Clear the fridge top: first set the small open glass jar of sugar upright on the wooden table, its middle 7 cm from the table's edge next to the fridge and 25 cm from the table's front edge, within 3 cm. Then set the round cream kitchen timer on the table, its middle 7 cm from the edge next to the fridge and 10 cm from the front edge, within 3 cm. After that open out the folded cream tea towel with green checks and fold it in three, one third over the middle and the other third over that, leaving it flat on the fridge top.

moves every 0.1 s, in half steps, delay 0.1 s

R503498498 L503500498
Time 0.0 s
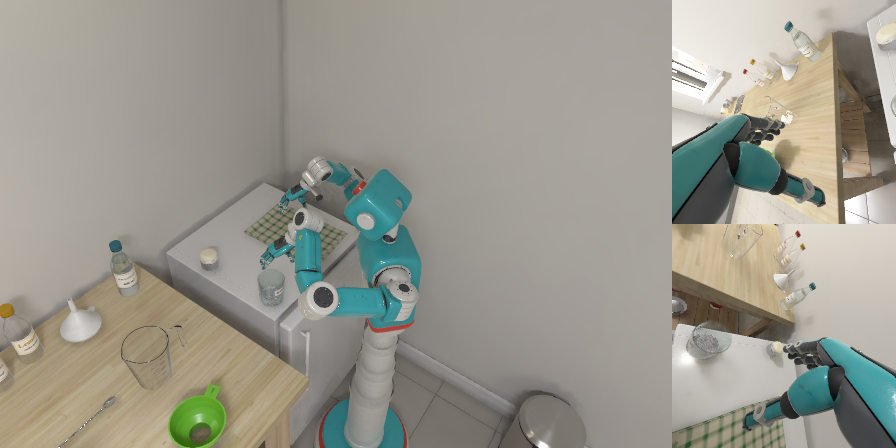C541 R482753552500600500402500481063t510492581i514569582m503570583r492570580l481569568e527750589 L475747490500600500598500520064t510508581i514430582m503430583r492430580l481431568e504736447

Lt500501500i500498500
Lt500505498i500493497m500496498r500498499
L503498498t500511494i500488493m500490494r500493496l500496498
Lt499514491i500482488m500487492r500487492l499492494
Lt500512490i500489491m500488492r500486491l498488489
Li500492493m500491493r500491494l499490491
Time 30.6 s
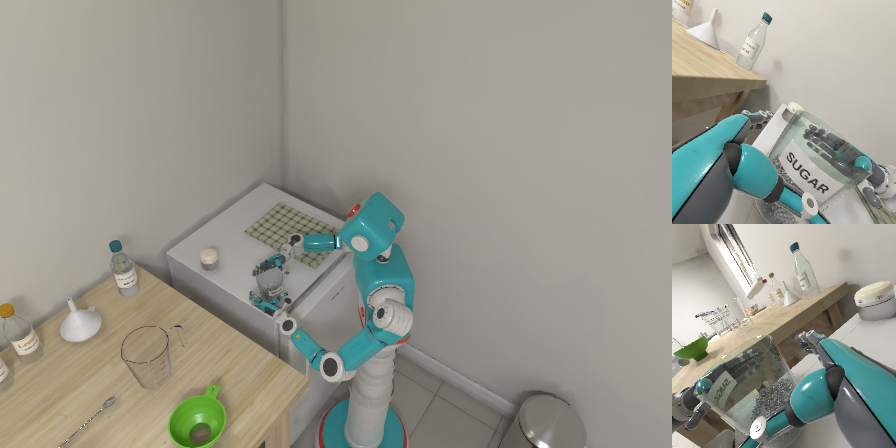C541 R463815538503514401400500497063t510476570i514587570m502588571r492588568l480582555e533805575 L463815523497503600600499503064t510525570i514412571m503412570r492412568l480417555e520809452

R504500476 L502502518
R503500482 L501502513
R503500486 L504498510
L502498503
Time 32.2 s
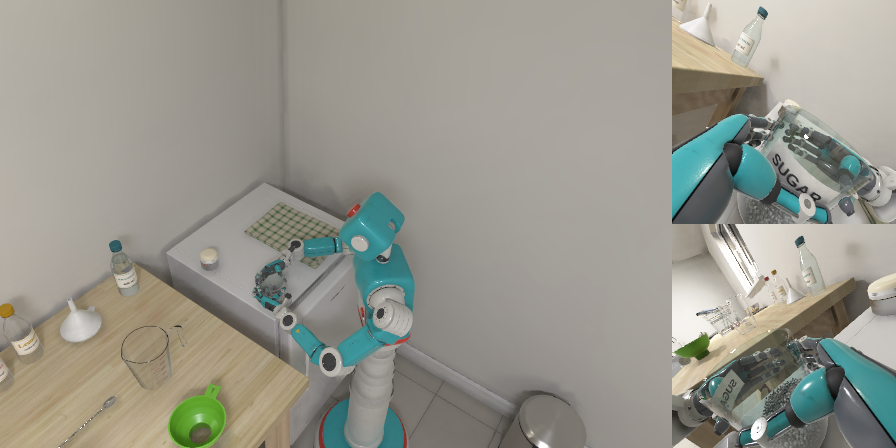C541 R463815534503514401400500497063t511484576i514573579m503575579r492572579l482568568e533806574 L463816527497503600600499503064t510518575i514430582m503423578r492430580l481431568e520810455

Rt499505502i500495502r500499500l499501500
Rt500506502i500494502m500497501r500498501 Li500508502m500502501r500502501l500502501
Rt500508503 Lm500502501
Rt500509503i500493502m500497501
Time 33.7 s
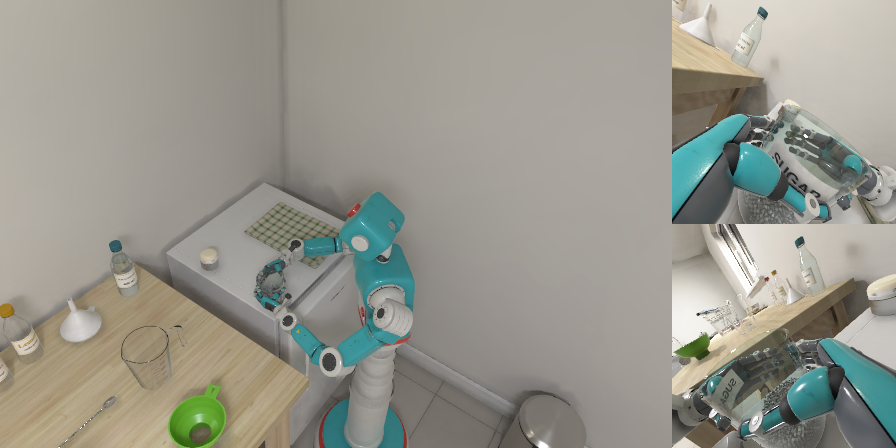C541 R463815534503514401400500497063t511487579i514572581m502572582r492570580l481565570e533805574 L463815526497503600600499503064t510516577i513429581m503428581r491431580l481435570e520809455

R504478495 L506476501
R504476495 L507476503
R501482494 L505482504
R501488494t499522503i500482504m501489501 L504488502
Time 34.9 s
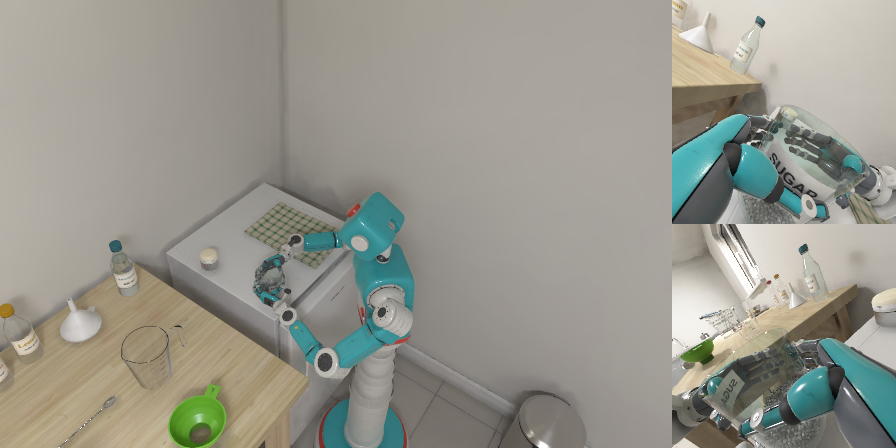C541 R463807533504514401400500496063t511487579i514572581m503572582r492570580l481565570e532802577 L462807525497503600600499504064t510515577i513429581m503428581r491430580l481435570e516805450

R497462481t498506501i500489503m500493501 L502460492l500502501
R495464477500500500500t498504500i500491503m500494501r500496501 L500462488
R492468472 L497466483500498500500
R490474466500498500500t499506502i500493502m501496501 L492472477
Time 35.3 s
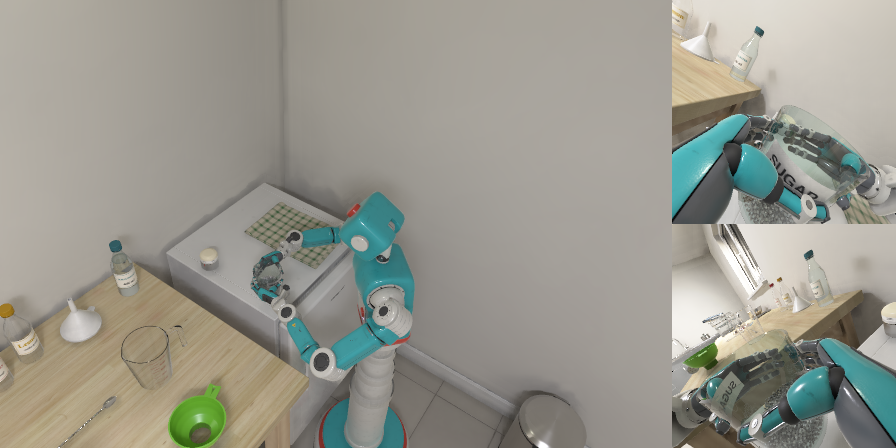C541 R461800529504514401400501496063t510484577i514571582m502570582r492569580l481564570e529798579 L461801522496504600600499504064t509515577i513429581m503428581r491430581l481436570e513800445

R490478459500496500500 L490478469501498502500e499490484
R487482454500496500500 L490482461501496502500
R487484449500496500500 L489484457
R486488447501494502500t501508503i500494502 L486486455500496500500
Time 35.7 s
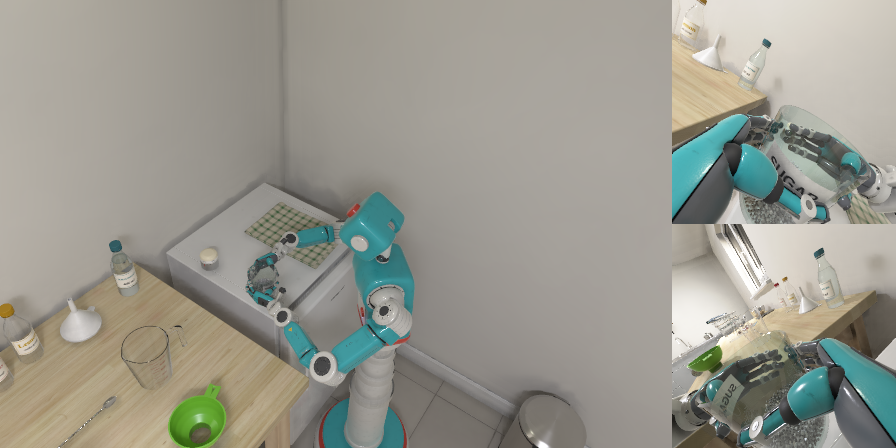C541 R458797521506514401400501494063t509484577i514570582m503570582r492569580l481564570e522797578 L458797514493504600600500507064t509516577i513429581m503428581r491431581l481436570e514797440

R485492446501494502500 L483488451500496500500
R483494442500494500500 L481488448501496502500
R481496441 L480490446503496501500
R479498437500496500500 L480494442502494499500
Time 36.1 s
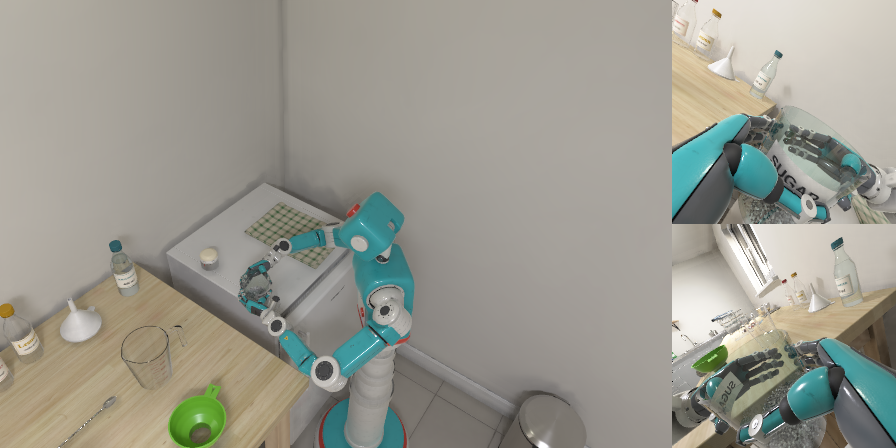C541 R453796510510514401400501490063t511485578i514571581m503571582r492569580l481564570e514798573 L453796503490503599599500510064t510516577i513430581m503428581r491431581l481436570e515794434

R480498435500494500500t500507502m499497500r500498501 L479498440500494500500
R479496433500494500500 L479498440
R480496435500494500500 L481498441501496502500
R482498434501494502500 L481496441500494500500
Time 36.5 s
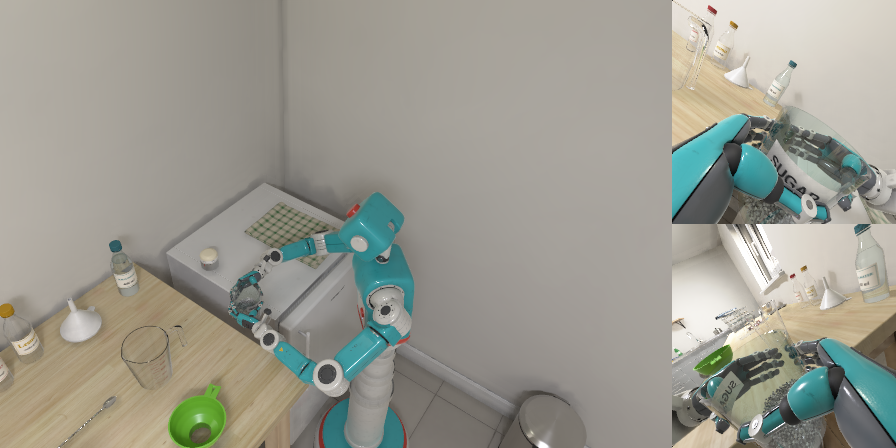C541 R448796499513514402401501487063t510485578i513572581m502571582r491570581l481564570e507799566 L449796491487504599599500513064t510516577i513430581m503428581r492431581l481436570e516791430

R481498432501494502500 L483496440500494500500
R481500432500494500500 L483498440500494500500
R482500434500496500500 L481500441501494502500
R481500436500496500500 L482502445501494502500
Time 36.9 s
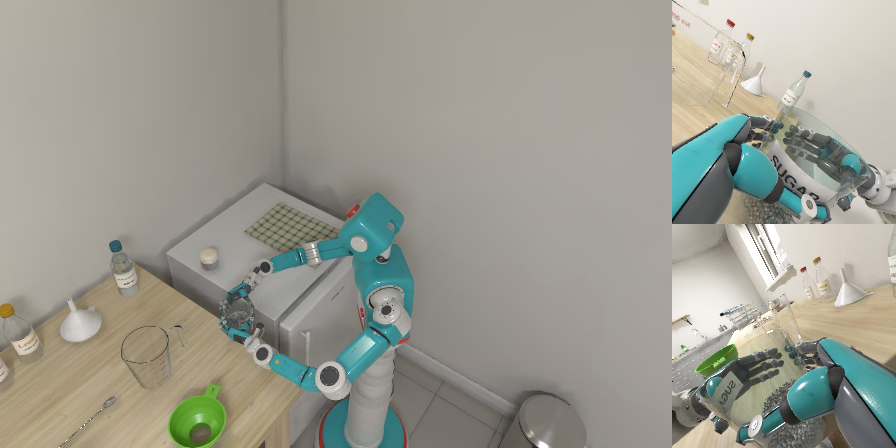C541 R443796484518514403402501482063t511485578i513572581m502571582r491569581l481564570e499800551 L443796477482504598598500518064t510516577i513430581m503428581r492431581l481436570e517787426

R481500441500496500500 L482502450500496500500
R485504450500496500500 L486504459500496500500
R489508460 L489508467
R495512470 L493512478
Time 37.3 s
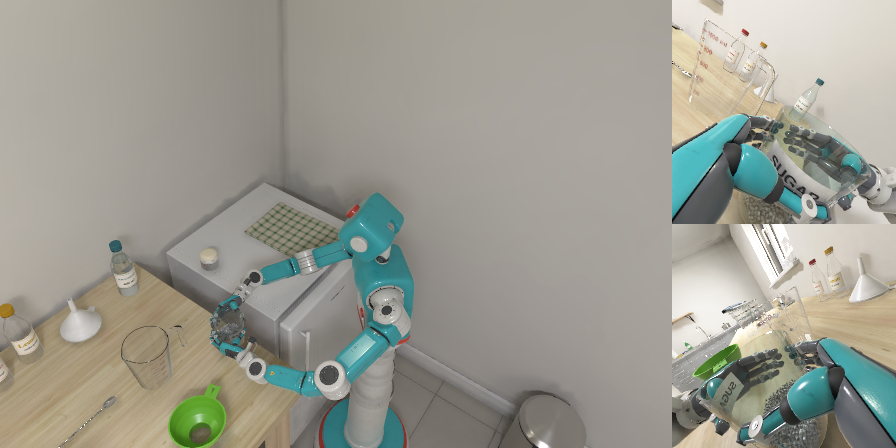C541 R438798474520514403402501480063t510485578i513571581m502571582r491569581l481564570e495798540 L439798467479503598598500521064t510516577i513430581m503428581r492431581l481436570e516786427

R499512479 L498514485
R500514486 L500516493
R504516491 L501514497
R504514495 L503512501
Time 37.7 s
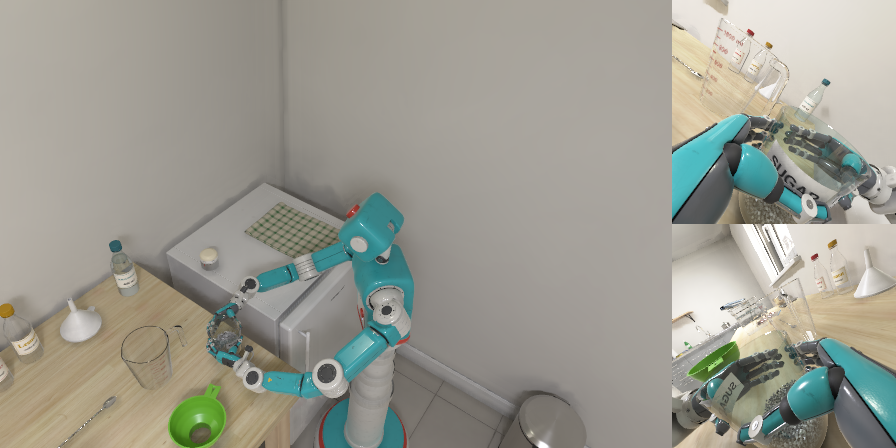C541 R437801471520514403402501480063t510485578i513571581m502571582r491569581l481564570e495798535 L438801463479503598598500521064t510516577i513430581m503428581r492431581l481436570e515788429

R505510497 L503508505
R506504498 L503504505
R506502498 L504502507t499498501i501507502r499502500
R505500497500498500500 L503502505
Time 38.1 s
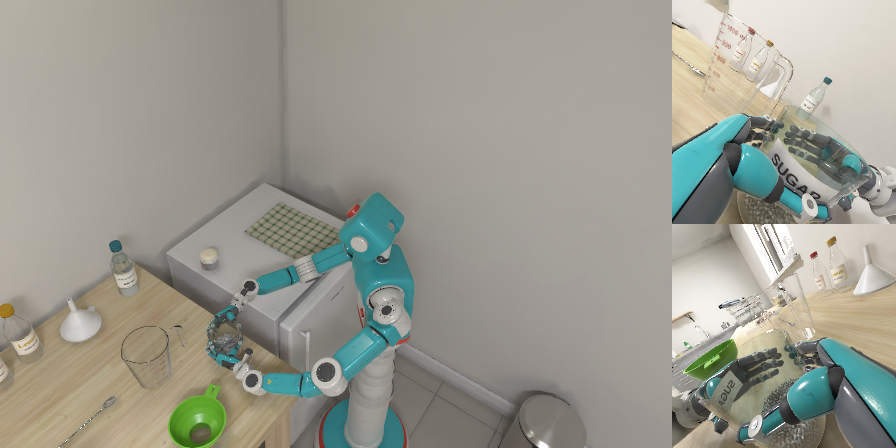C541 R437803471520514403402500480063t511485578i514571581m502571582r492569581l481564570e495799534 L438803464479503598598500521064t511516577i514430581m503428581r492431581l481436570e515788430

hold
hold
Lr500503501
hold
hold
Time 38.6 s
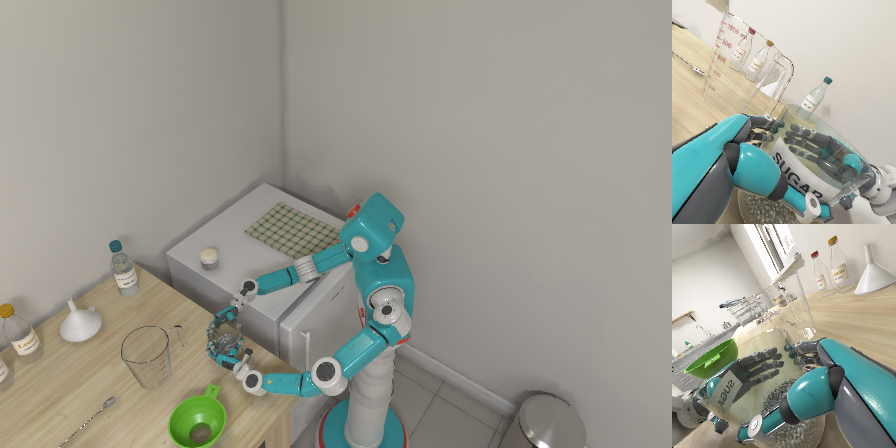C541 R437803471521514403402500479063t511485578i514571581m502571582r492569581l481564570e495799533 L438803463479503598598500521064t511516577i515430582m503428581r492431581l481436570e514788430

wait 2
Lt496498500r501503501
Rt500504501i499497501m500498500r500499500 Lt499499501i500503501r500501500
Rt501500500i500501500m500500501r500500501 Lt501500500i500501500r499500500l500499500
Rt500498499i500502499m500502499r500502499l500502499 Lt501502499i500498499m500498499r500498499l500498499
Rt499496498i500504498m500504498r500504498l500503498 L505498504t501503497i500496497m500495497r500496498l500497498
Rt500494495i500514490m500511493r500510494l500511493 Lt499507495i500486491m500488493r500486491l499491494
Rt498491489i500517487m500513491r500517489l498516486 Lt497508491i499485490m500488492r500483489l498482485
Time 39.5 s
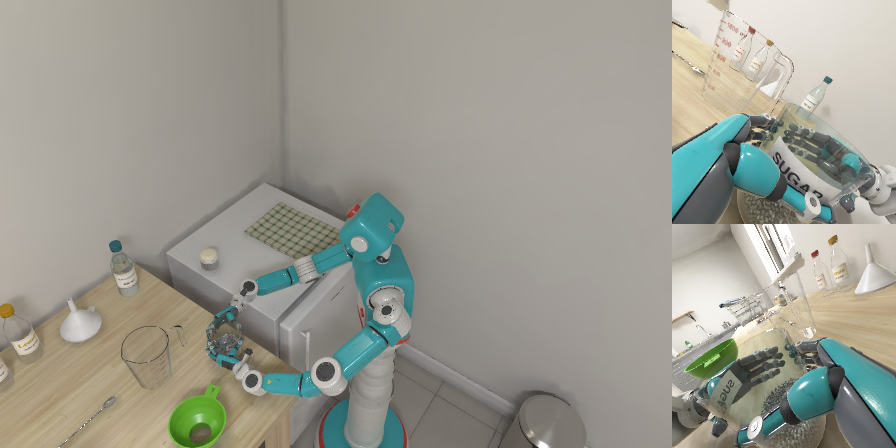C541 R437803471521514403402501479063t511481576i514574580m502574581r492572579l481567569e495799533 L438803464479503598598500521064t513520575i515427580m503424579r492428579l482435569e514789430

Rt497494491i500514489m500511492 Lt496505492m500490493
Rt498497493i500507493m500507495r500508493l499507493
Rt500498496i500503496 Lt499501498l499496495
Rt502498497i500502498l500503497 Lt501501500
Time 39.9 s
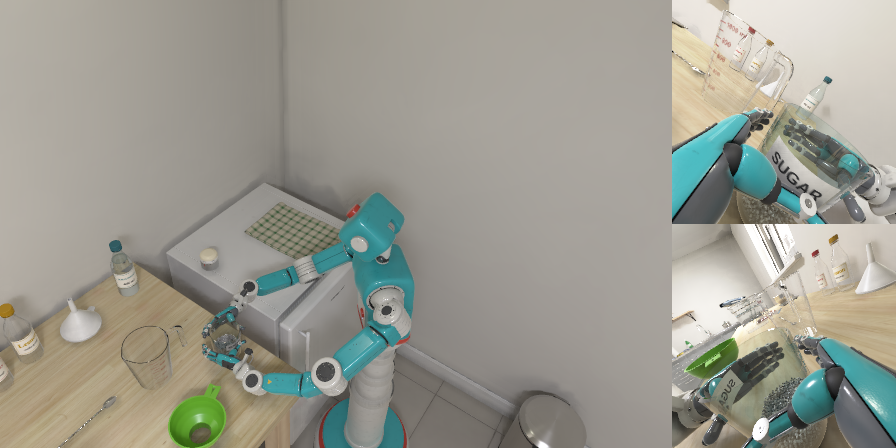C541 R437803470521514403402501479063t508476569i514588571m502587572r492588569l480581557e495799533 L438803464479503598598500521064t508524569i514413571m503413571r491412569l480417555e514789430

Rt503498497 Lt503501500
Rt503498497 Lt501500500
Rt503498497
Rt503498497
Rt503498497 Lt501500500
Ri500501498 Lt500500501
Rt503498498i500501498
Ri500501498
